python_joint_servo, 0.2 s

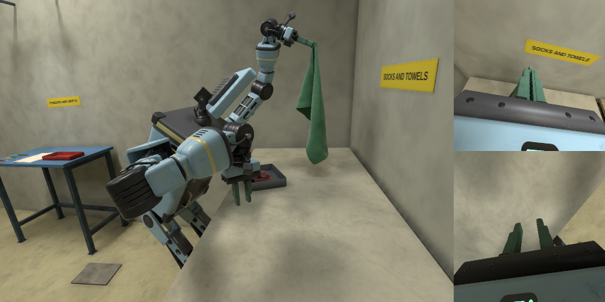R joints 135 56 -81 122 107 -103 106, 418 -246 981, 0 0 -100, -61 -79 0, 28. L joints 170 36 -58 62 -120 108 22, 516 382 1476, 87 15 -47, 18 -98 0, 3. Torso joints 332. Base. Camera 702 -815 1326, -48 84 -28, 88 47 -9
right.servo_j([2.350, 0.978, -1.416, 2.126, 1.859, -1.790, 1.842])
right.gripper.move(0.028)
left.servo_j([2.964, 0.627, -1.014, 1.083, -2.102, 1.880, 0.393])
left.gripper.move(0.003)
torso.move(0.332)
base.move(0.000, 0.000, 0.000)

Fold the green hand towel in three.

left.servo_j([2.964, 0.627, -1.014, 1.084, -2.103, 1.880, 0.395])
left.gripper.move(0.000)
